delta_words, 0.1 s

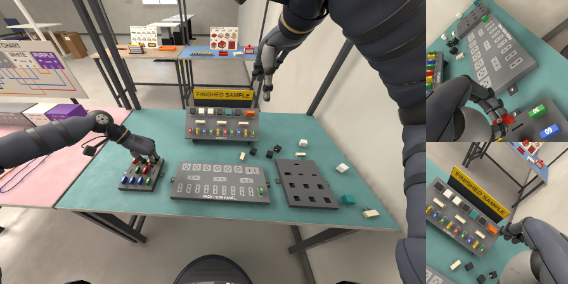R 124 156 362, 0 100 0, 0 0 100, 96, tips 15 -12 123, 21 106 124, 4 106 125, -13 107 122, -28 104 102. L -258 470 345, 0 100 0, -100 0 6, 5, tips 15 -37 124, 24 -57 125, 6 -56 126, -10 -41 57, -22 -41 51. Base. Head 0 45. Camera 555, 0 71 71, 100 0 0

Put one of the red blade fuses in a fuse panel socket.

R right 0t500500500 L up 1 tipaway 0 close 5t501489497i499505498m500506498r500498499l501500500 B500500500
